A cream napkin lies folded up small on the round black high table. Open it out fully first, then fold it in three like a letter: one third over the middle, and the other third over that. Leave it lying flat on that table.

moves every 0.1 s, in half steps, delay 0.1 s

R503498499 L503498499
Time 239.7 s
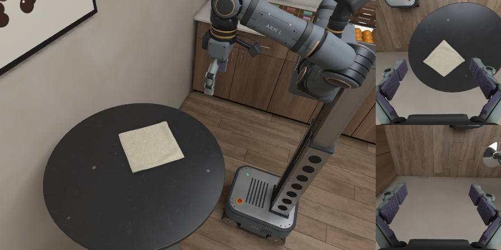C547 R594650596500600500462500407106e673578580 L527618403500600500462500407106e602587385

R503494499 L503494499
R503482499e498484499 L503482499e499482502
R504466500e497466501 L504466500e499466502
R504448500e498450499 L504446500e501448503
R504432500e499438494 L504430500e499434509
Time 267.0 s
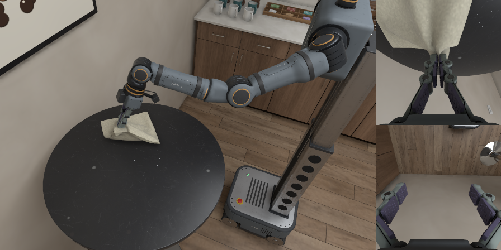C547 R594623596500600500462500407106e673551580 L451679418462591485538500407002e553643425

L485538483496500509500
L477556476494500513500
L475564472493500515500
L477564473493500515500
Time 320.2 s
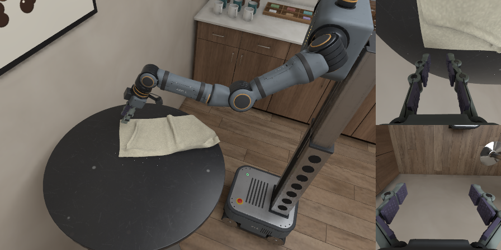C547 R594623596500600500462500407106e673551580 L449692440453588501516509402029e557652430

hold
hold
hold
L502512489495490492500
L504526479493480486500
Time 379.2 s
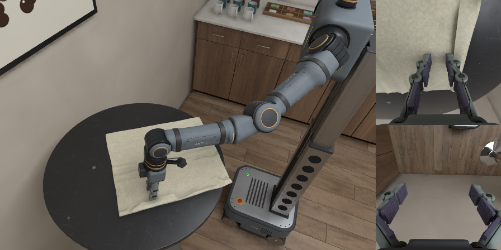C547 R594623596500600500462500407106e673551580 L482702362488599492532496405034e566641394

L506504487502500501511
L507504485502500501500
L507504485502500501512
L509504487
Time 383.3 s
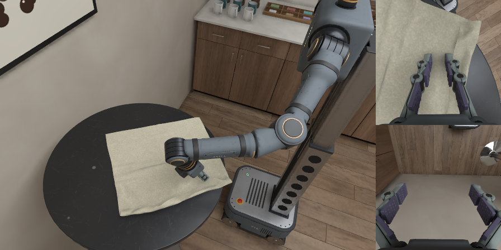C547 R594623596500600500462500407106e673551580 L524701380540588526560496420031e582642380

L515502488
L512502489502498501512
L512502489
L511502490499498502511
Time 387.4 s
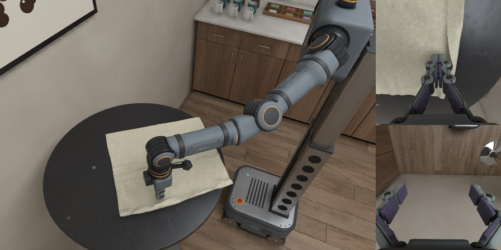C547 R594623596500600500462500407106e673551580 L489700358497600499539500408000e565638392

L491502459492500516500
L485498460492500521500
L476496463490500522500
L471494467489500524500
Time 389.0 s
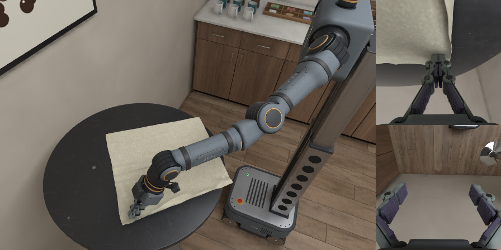C547 R594623596500600500462500407106e673551580 L469701343454587480539500408000e567639392

hold
hold
hold
hold
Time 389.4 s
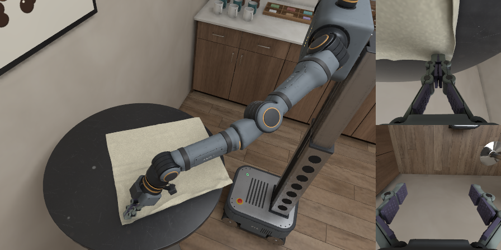C547 R594623596500600500462500407106e673551580 L466701342450584479539500408000e566639392

L520496506503500492500
L537496509506500483500
L552496512511500476500
L558496513513500473500
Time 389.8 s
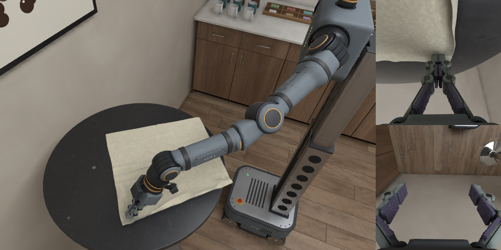C547 R594623596500600500462500407106e673551580 L470701343455587481539500408000e567640391

L561496516513500473500
L561498516512500470500
L562498518512500470500
L561498520512500470500
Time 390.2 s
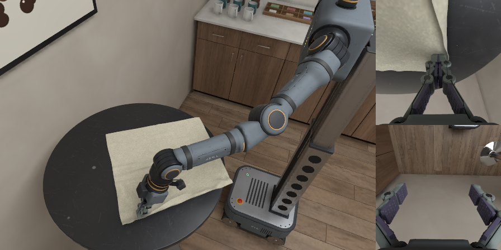C547 R594623596500600500462500407106e673551580 L477701345466593486539500408000e569639389

L561498520514500471500
L561498520513500473500
L561498520513500473500
L561498520511500472500
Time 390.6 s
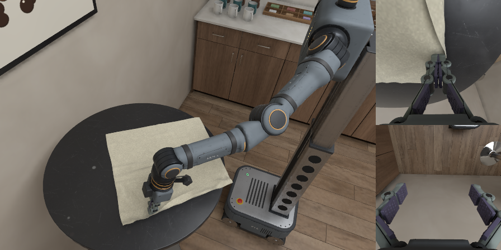C547 R594623596500600500462500407106e673551580 L485702347480598492539500408000e569638388

L561498523510500473500
L560498522511500476500
L561498523508500479500
L561498523509500482500
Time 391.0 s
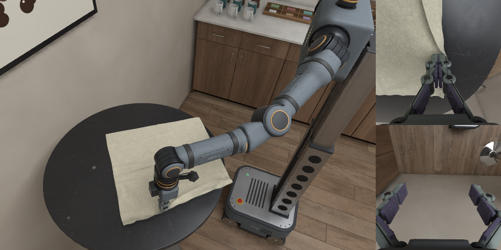C547 R594623596500600500462500407106e673551580 L493702350493600497539500408000e571638387

L561498523508500484500
L563498524508500484500
L563496524508498484500
L562496525509498482500
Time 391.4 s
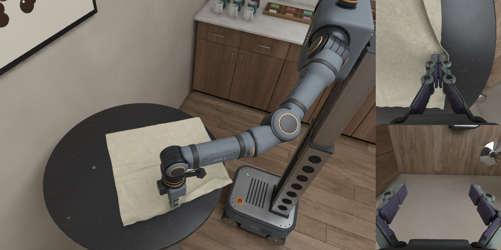C547 R594623596500600500462500407106e673551580 L503702354503600501539500408000e578638381

L560496524509498482500
L558496525509498482500
L545496519
hold
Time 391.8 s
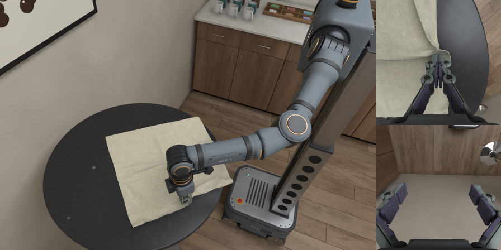C547 R594623596500600500462500407106e673551580 L510702357510599504540500408000e581637377

hold
hold
hold
hold
L502496504
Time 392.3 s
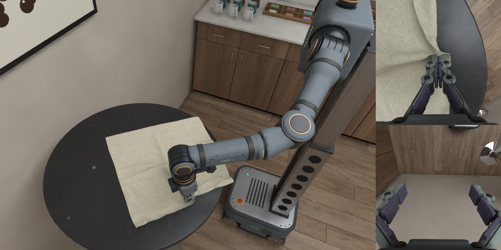C547 R594623596500600500462500407106e673551580 L512702358513599506540500408000e583635376

L494490513
L484484528499500502500
L481482545
L483480556501500498500
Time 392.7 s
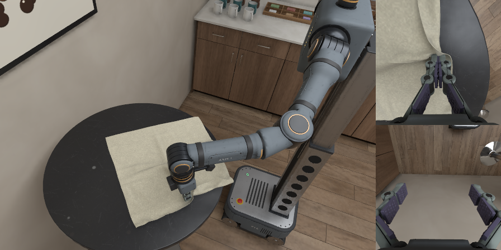C547 R594623596500600500462500407106e673551580 L510700360512599506540500408000e582636377

L495484563502498494500
L509486563505498489500
L528492556507498485500
L541498548508498484500
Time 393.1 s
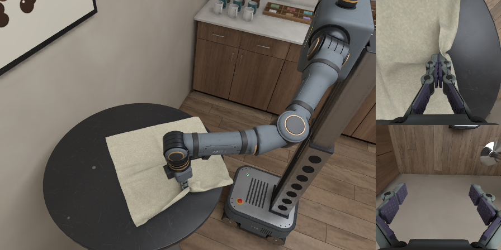C547 R594623596500600500462500407106e673551580 L510699370516598507541500409000e581638379

L545510534508498484500
L543516523507498485500
L530516512
L519510507504498493500
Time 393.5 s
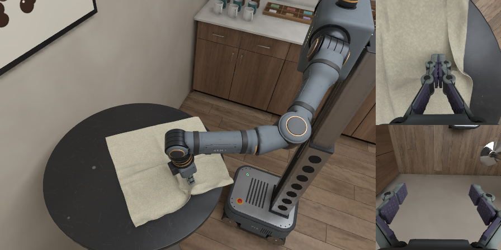C547 R594623596500600500462500407106e673551580 L515701374524597511542500409000e583639378

hold
hold
hold
hold
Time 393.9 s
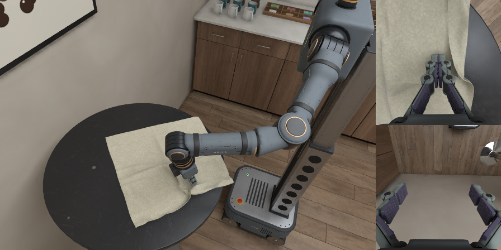C547 R594623596500600500462500407106e673551580 L516701374525596512542500409000e582639378

L512498489
L520498477
L530498472501500498500
L537496476503498492500
L543496489505494489500
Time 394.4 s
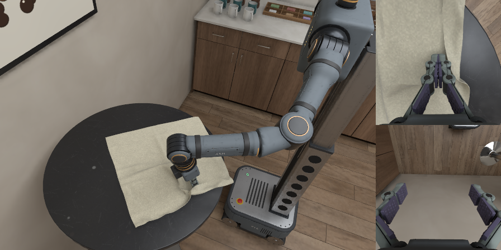C547 R594623596500600500462500407106e673551580 L518702371526596512542500409000e584636376

L545496500508492484500
L548496510509490482500
L549496512510490480500
L550496515510488480500
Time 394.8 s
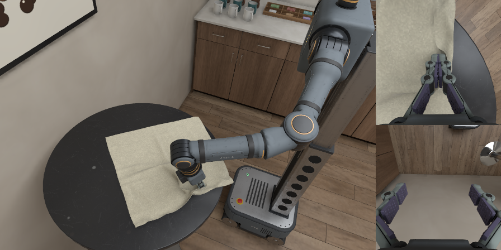C547 R594623596500600500462500407106e673551580 L525702371532593517546500411000e586634374

L551496513511488479500
L550496511513488480500
L551496506513488480500
L550496496511490483500
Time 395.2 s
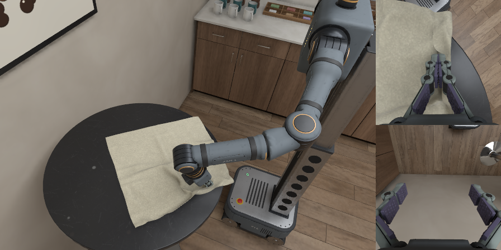C547 R594623596500600500462500407106e673551580 L531701372541588524551500414000e587634373

L548496488509492487500
L544496476506494490500
L539496468504496493500
L534496462
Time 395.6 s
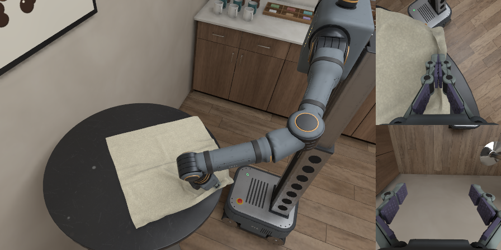C547 R594623596500600500462500407106e673551580 L538701370545584530555500416000e588630371

L529496462
L521496471
L514496483
hold
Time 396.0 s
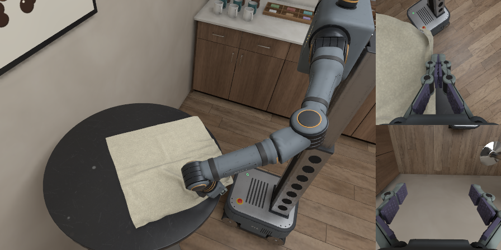C547 R594623596500600500462500407106e673551580 L541701365546583531556500417000e589627370

hold
hold
hold
hold
hold
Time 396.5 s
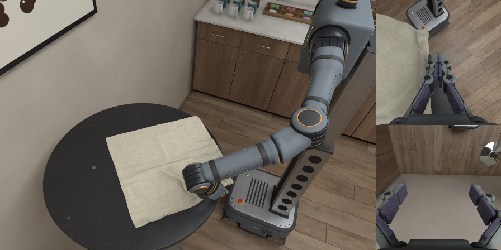C547 R594623596500600500462500407106e673551580 L542701364546583531556500417000e589627370

hold
L503496502502498501500
L501494498511490505500
L496488491524482511500
L487476482532476516500
L475466479534476522510
